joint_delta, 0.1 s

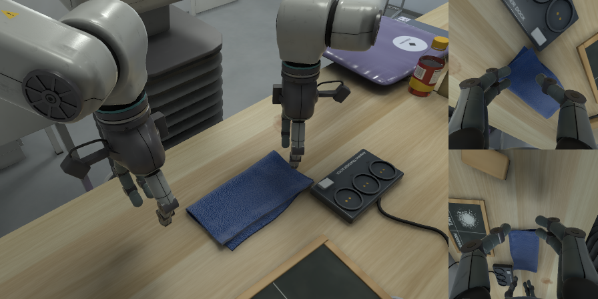R joints -42 125 38 110 -80 61 43, 509 -272 128, 10 0 -100, -99 -3 -10, 41, tips 0 -29 145, 12 28 147, -12 28 147. L joints 79 25 -77 92 -114 89 21, 528 8 76, 11 -5 -99, 72 -69 11, 41, tips 0 30 145, 12 -28 146, -12 -28 146. Torso joints 202. Camera 808 -378 517, -57 45 -69, 63 77 -2

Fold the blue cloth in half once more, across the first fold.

R521441491501500544449499t500500500i500500500m500500500 L505504491503518502412501t500500500i500499500m500499500
